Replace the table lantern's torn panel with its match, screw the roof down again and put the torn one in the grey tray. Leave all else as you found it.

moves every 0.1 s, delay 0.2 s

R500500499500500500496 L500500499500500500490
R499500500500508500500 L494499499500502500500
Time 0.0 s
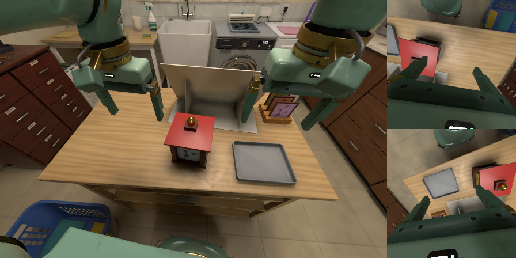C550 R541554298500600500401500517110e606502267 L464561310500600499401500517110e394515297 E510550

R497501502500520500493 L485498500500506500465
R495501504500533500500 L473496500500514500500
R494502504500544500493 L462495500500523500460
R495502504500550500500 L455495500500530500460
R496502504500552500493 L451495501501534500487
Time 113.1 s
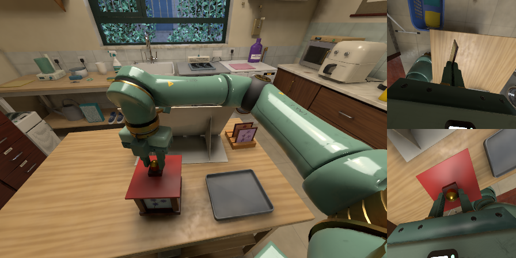C538 R471583310500600500600500492033e539538334 L355563285500600500498500600003e376533220 E469538

R501499499500444501500
R501499499500444500500
R500499499500445500500
R500500499500445500500
R500500500500444501500
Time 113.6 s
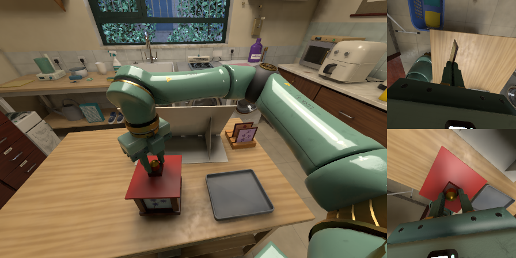C538 R471582310500600500558500581033e540531333 L355563285500600500498500600003e376533220 E469538

R501499500500444501500
R501499500500444500500
R500499499500444500500
R500500499500444500500
R501499499500445500500
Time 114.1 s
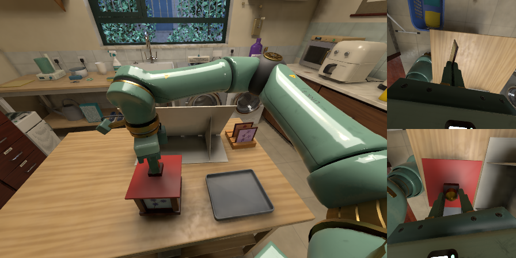C538 R471583310500600500451500587033e540524332 L355563285500600500498500600003e376533220 E469538

R501499500500445500500
R500499500499444501500
R500500500499444500500
R500499500500444500500
R501499499500445500500
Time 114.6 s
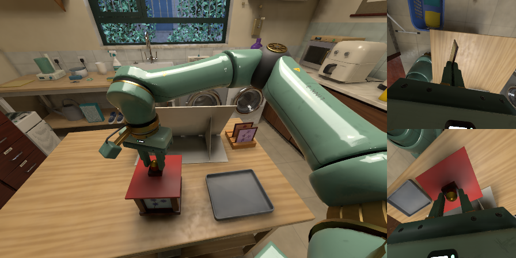C538 R471583310500600499401500514033e541521331 L355563285500600500498500600003e376533220 E469538

R501499499500448500500
R501500500500467500500
hold
R500500499500498500500
R500499499500500500466
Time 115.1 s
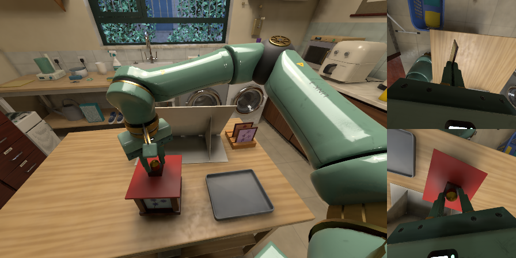C538 R472583311501600500421500438033e540518330 L355563285500600500498500600003e376533220 E469538

hold
hold
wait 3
R500499500500523500500
R500499500500546500500
R500499500500555500500
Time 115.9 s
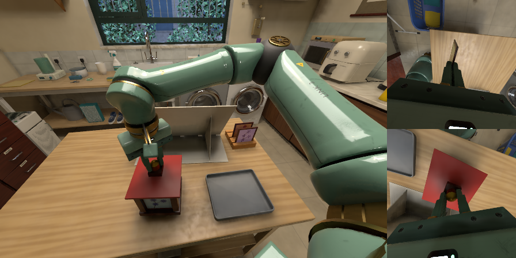C538 R471583310501600500421500438025e540518330 L355563285500600500498500600003e376533220 E469538

R500499500500555500500
R500499500500556500500e500511503
R501499500500556500500
R501499500500556500500
R501499500500556499500
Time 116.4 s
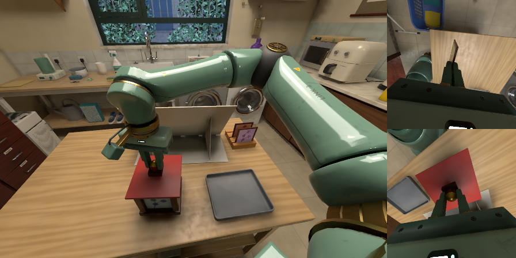C538 R471583311500600499407500536025e541523332 L354563285500600500498500600003e376533220 E469538

R501499500500556499500
R501499499500556499500
R501499499500556499500
R501499499500556499500
R501499499500556500500
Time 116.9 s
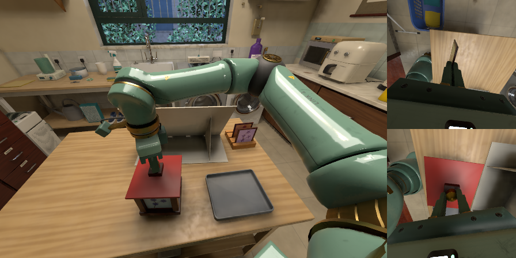C538 R471583311500600500473500596025e541527332 L354563285500600500498500600003e376533220 E469538

R501499499500556500500
R501499499500555500500
R501499499500556500500
R501499499500556500500
R501499499500556500500e499515502
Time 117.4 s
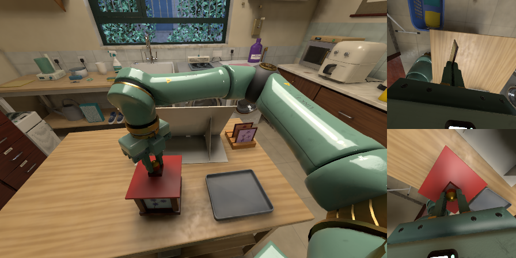C538 R471583311500600500568500573025e540531333 L354563285500600500498500600003e376533220 E469538

R501499499500556500500
R501499499499556500500
R501499499499555500500
R501499500499556500500
R501499500500556499500
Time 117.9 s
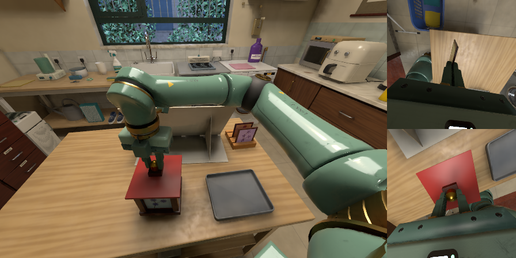C538 R471583310500600500598500480025e539538334 L355563285500600500498500600003e376533220 E469538

R500499500500556499500
R500499500500556500500
R500499500499552500514
R501499500499533500509
hold
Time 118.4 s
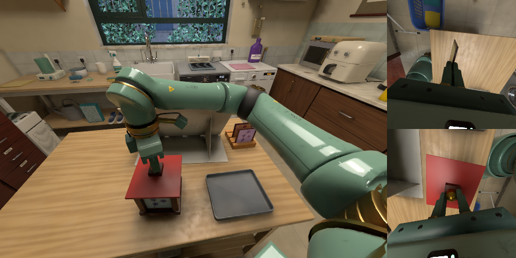C538 R471583311500600500533500406025e538545334 L354563285500600500498500600003e376533220 E469538

hold
hold
R500499499
hold
hold
hold
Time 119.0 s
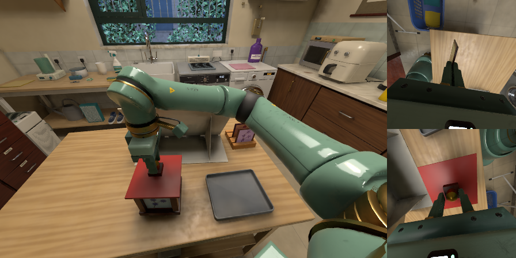C538 R471583311500600500505500400034e537547333 L354563285500600500498500600003e376533220 E469538

R500500499501478500500
R500500499501455500500e502491501
R501499500500445500500
R501499500500444500500
R501499500500444500500
R501499499500444500500
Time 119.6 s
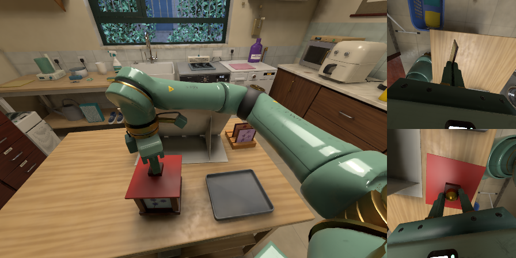C538 R471583310500600500554500416034e538543334 L355563285500600500498500600003e376533220 E469538

R500499499500444501500
R500500499500444501500
R500500500500444500500
R500499500500444500500
R500499499500445500500
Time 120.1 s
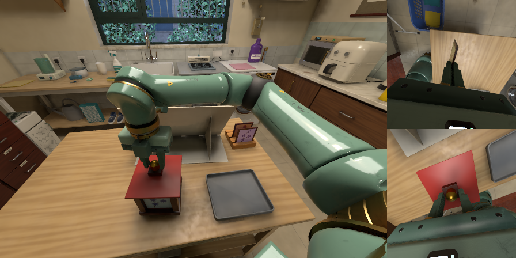C538 R471583310500600500600500503034e540536334 L355563285500600500498500600003e376533220 E469538

R501499499500445501500
R501499499500444501500
R501499500500444500500
R500500500500444500500
R500499500500444500500
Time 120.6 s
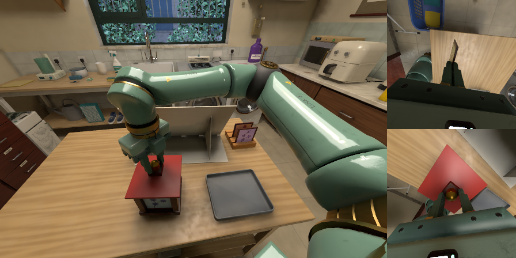C538 R471583310500600500550500587034e540529333 L355563285500600500498500600003e376533220 E469538

R500499499500445500500
R500499499499444500500
R500499499499444500500
R501500500500444501500
R501500500500444501500
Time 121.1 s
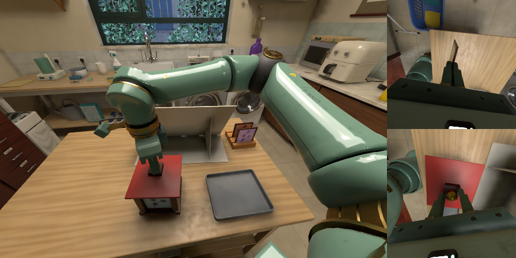C538 R471583310500600500451500587034e540524332 L354563285500600500498500600003e376533220 E469538

R501499500500445500500
R500499499500445500500
R500499499500444500500
R501500499500444500500
R501500500500448500500
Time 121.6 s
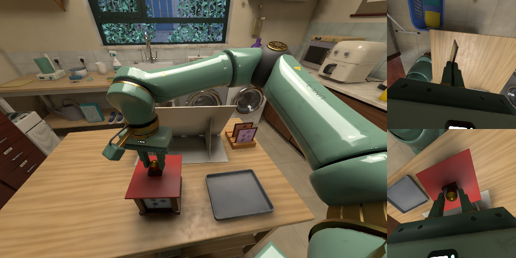C538 R471583310500600500400500504034e541520331 L355563285500600500498500600003e376533220 E469538

R500499500500467500500
hold
R500499499500498500500
R501500499500500500466
hold
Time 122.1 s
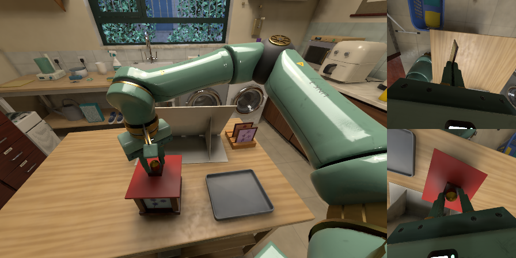C538 R471583310500600500422500438034e540517330 L355563285500600500498500600003e376533220 E469538

hold
hold
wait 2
R500500500500521500500
R500500500500541500500
R500500500500550500500e501509503
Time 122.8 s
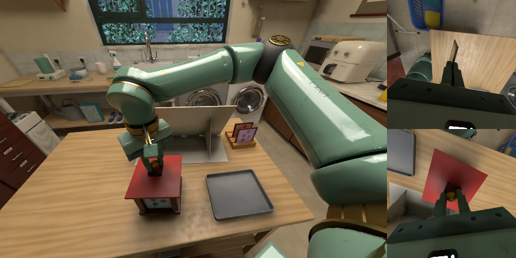C538 R471583310500600500422500438025e540518330 L354563285500600500498500600003e376533220 E469538

R501500500500550500500
R501500500500551500500
R501500500500551500500
R501500500500551500500
R501500500500551500500
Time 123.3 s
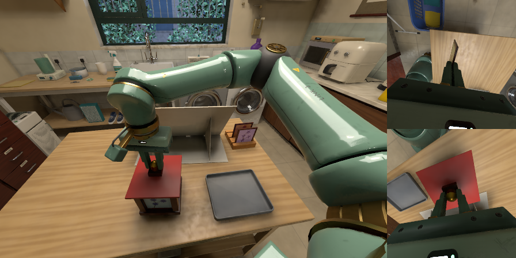C538 R471583311500600500402500518025e541522331 L354563285500600500498500600003e376533220 E469538

R501500500500551500500
R501500500500551499500
R501500500500550499500
R502500500500550500500
R502499499500551500500
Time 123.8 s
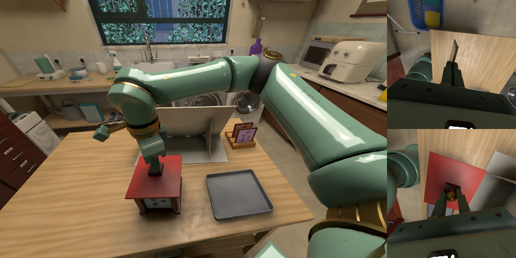C538 R471583311500600500456500590025e540525332 L354563285500600500498500600003e376533220 E469538

R501500499500551500500
R501500499500551499500e498512502
R502499499499547499500
R502499499499530500500
hold
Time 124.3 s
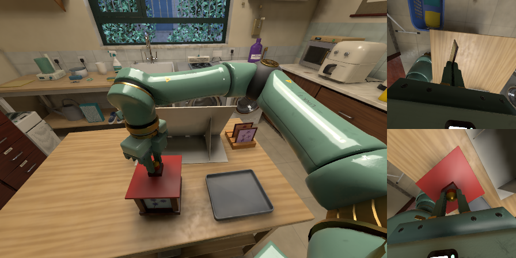C538 R471583311500600500546500589025e540530333 L354563285500600500498500600003e376533220 E469538

hold
hold
R501500499500515500500
R501500499500531500500
R501500499500538500500
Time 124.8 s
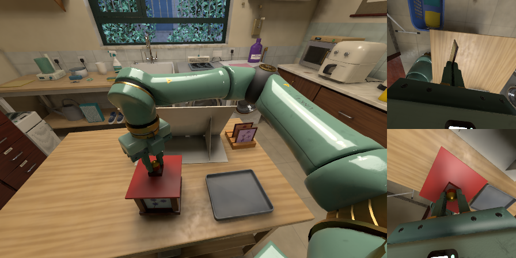C538 R471583311500600500568500574025e540532333 L354563285500600500498500600003e376533220 E469538

R501499499500538500500
R501499499500538500500
R501499499500538500500
R501499499499538500500
R501499499499539500500
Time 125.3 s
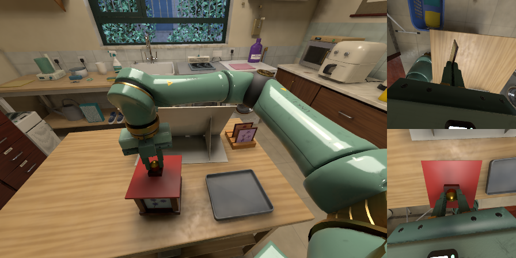C538 R471583311500600500598500518025e540535334 L354563285500600500498500600003e376533220 E469538

R501499499500539500500
R501499499500538500500
R501499499500538500500
R500499499500539500500
R500499499500539500500
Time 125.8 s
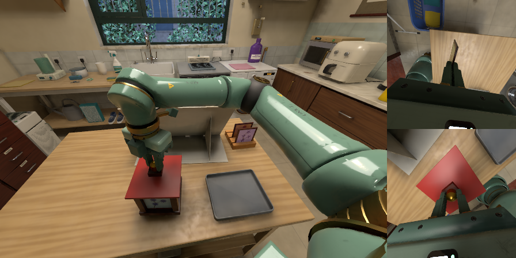C538 R471583311500600500587500450025e539540334 L354563285500600500498500600003e376533220 E469538

R501499500500489500500
hold
hold
hold
hold
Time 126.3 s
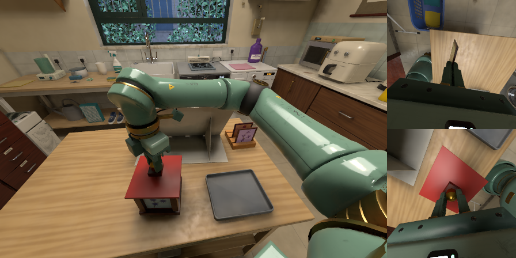C538 R471583311500600500575500434024e539541334 L354563285500600500498500600003e376533220 E469538

R501500500500507500500
R501500500500514500500
R501500500500515500500
R501500500500511500500
R501500500500506500500
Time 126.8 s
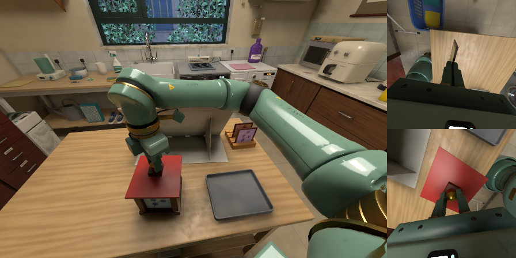C538 R471583311500600500566500425024e539542334 L354563285500600500498500600003e376533220 E469538

hold
hold
R501500500500501500521
hold
R500500499
R500500499
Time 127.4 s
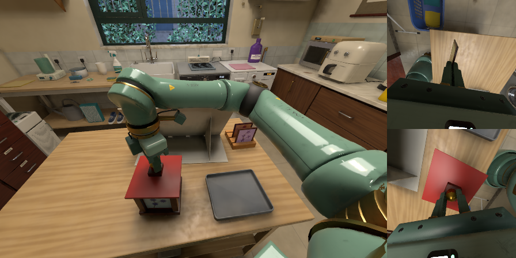C538 R471584311500600500562500421036e539542334 L354563285500600500498500600003e376533220 E469538

hold
hold
R501490499
R501480499
R504471500
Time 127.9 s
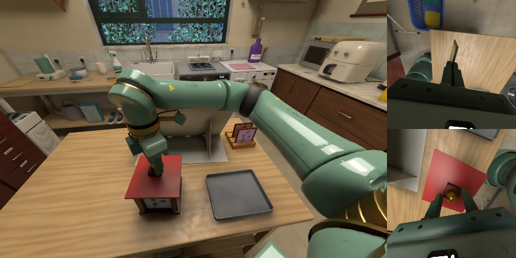C538 R471584311500600500561500421045e539542334 L354563285500600500498500600003e376533220 E469538

R511468502
R525471506
R538478509
R546485511
R549489512
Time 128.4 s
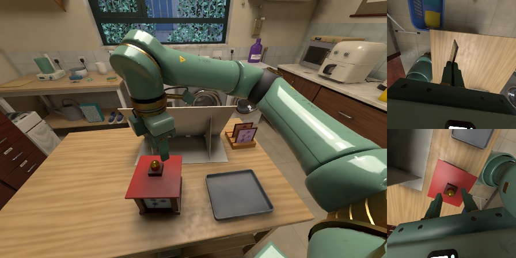C538 R479569313499600500561501421045e544533334 L354563285500600500498500600003e376533220 E469538

R551493512
R551495512
R551496512
R551496512
R551496512
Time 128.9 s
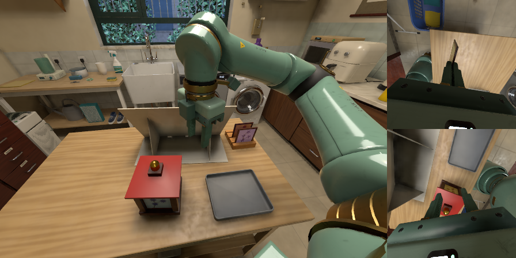C538 R504564319499600500561501421045e570531332 L354563285500600500498500600003e376533220 E469538

R550495512
R545495511
R538495509
R527496506
R517497504
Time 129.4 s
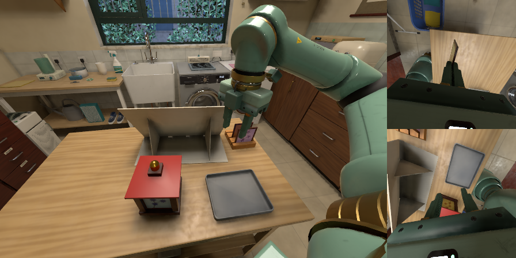C538 R529562326499600500561501421045e596532321 L354563285500600500498500600003e376533220 E469538

R509498502
hold
hold
hold
B498499496
B492495485
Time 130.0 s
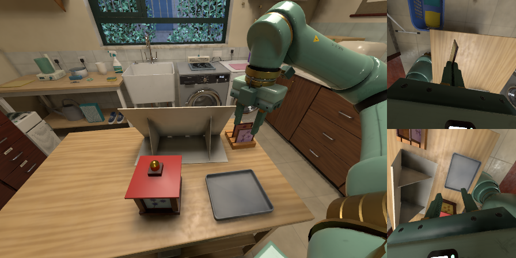C538 R536561327500600500561500421045e602533316 L354563285500600500498500600003e376533220 E469538

B483491469
B474487454
B468484442
B463481434
B461481430
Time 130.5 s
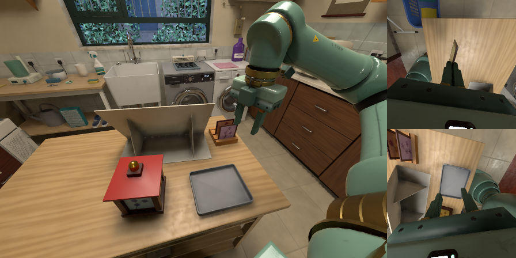C538 R536561327500600500561500421045e598533319 L354563285500600500498500600003e374533218 E469538

B462481431
B465482436
B471485447
B478489461
B487493477
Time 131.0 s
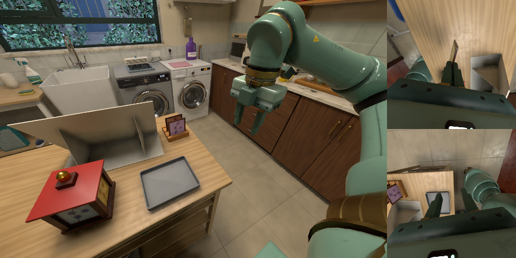C538 R536561327499600500561500421045e598533319 L354563285500600500498500600003e373533218 E469538

hold
hold
hold
hold
hold
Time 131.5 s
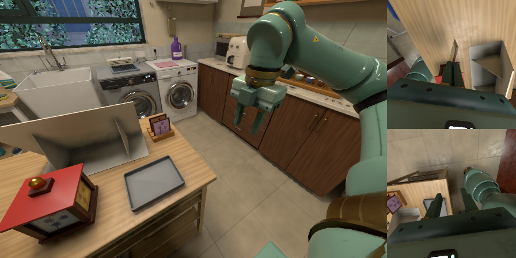C538 R536561327500600500561500421045e603533316 L354564285500600500498500600003e376533220 E469538

hold
hold
L509495503501499500500
L519489507502498501500
L530485514503498502500
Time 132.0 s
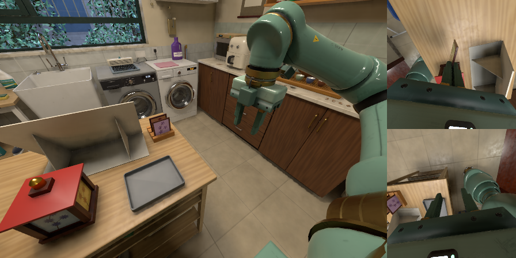C538 R536561327500600500561500421045e602533316 L355563285500600500498500600003e376533220 E469538

L538486521505497503500
L543489527506495503500
L545493529507495503500
L546497530508494504500
L546500529510494504500
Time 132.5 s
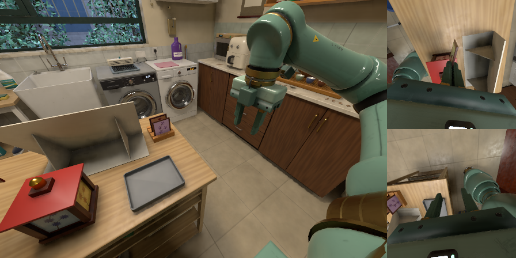C538 R536561327500600500561500421045e602533316 L375557297494599509491491599003e378529225 E469538

L546503528510494504500
L546506527510493504500
L547509525511493504500
L548510523512493503500e511509521
L548511520512493503500e512509521
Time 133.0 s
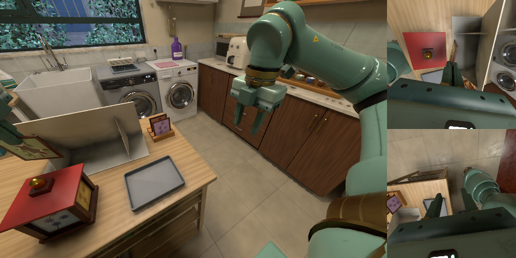C538 R536561327500600500561500421045e602533316 L397559311485596523481474595003e382529232 E469538

L548513518512493503500e514505521
L548516515512494503500
L549517512511494503500
L548519508511494502500
L547521505511494502500
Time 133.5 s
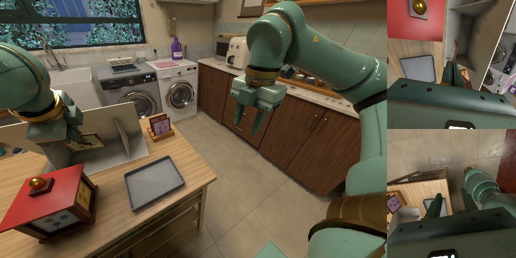C538 R536561327500600500561500421045e602533316 L423566320475588541472453584003e389532243 E469538

L546525503511495502500
L545527500511495502500
L541530497509496501500e525513521
L536531496508496501500e524516519
L527532495507497501500
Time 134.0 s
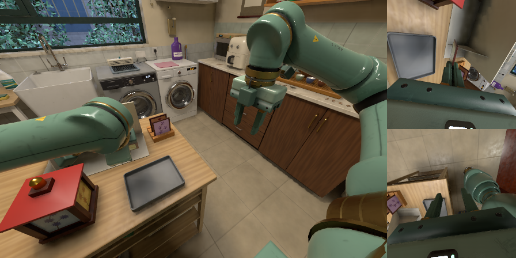C538 R536561327500600500561500421045e602533316 L447579322467577554466437570003e401534255 E469538

L519531496506498500500
L511528497504499500500
L505524498502499500500
L502517499
L501511499
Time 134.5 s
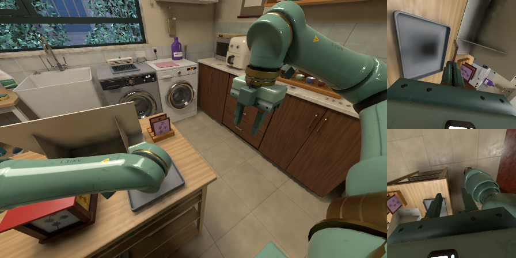C538 R536561327500600500561500421045e602533316 L459595320464571560464430561003e411543263 E469538

L500505499
hold
hold
hold
L503508501
L506516502
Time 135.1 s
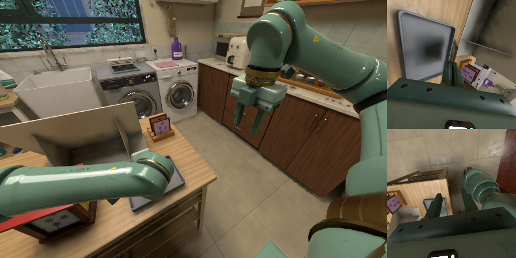C538 R536561327500600500561500421045e602533316 L459600320464571560463430561003e411547263 E469538

L505519502501501501500
L502515500
L500509499
hold
hold
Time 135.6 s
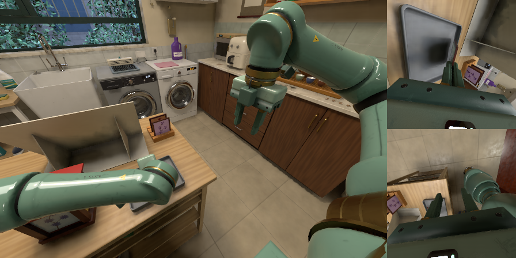C538 R536561327500600500561500421045e602533316 L461607321464570561464429561003e414552264 E469538

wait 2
L500500499
L500502499
L500504500
L500505500
L500505500
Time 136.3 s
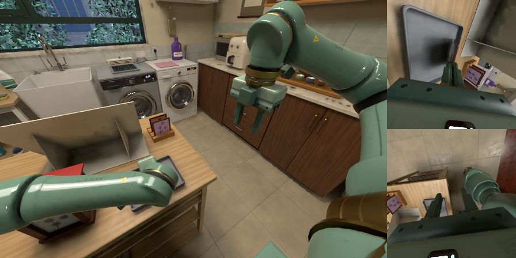C538 R536561327500600500561500421045e602533316 L461608321464571561464429561003e413552264 E469538

L500505499
L500499499500500500500
hold
hold
hold
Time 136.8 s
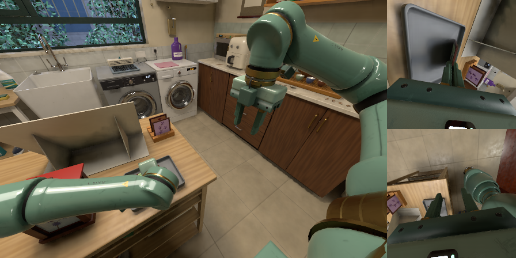C538 R536561327500600500561500421045e602533317 L461610321464570562464428560003e414554264 E469538

hold
hold
L500500500500500500514
L500500500499500500509
hold
hold
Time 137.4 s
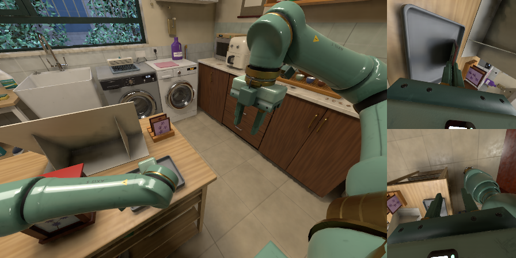C538 R536561327500600500561500421045e602533316 L461609321464570561464429560015e414554263 E469538

L501499499500500500523
L501500499
L500502499501500500531
L500504499
L500504499500500500524
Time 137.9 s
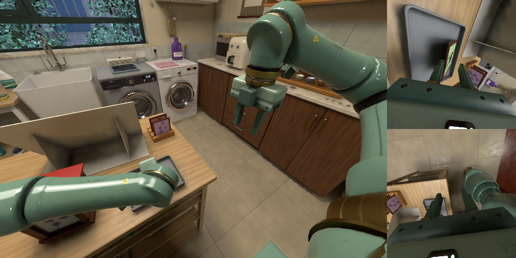C538 R536561327500600500561500421045e602533316 L461609321464571561464429561035e414553264 E469538

L500504499
L500504499500500500516
L500504499
L501504499500500500507
L501504499
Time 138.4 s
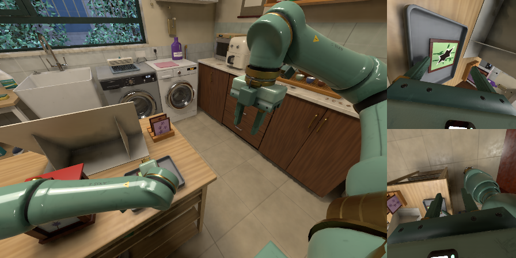C538 R536561327500600500561500421045e602533316 L461612321464571561464429561101e414555263 E469538

L501503499
hold
hold
L502497496
L504493493
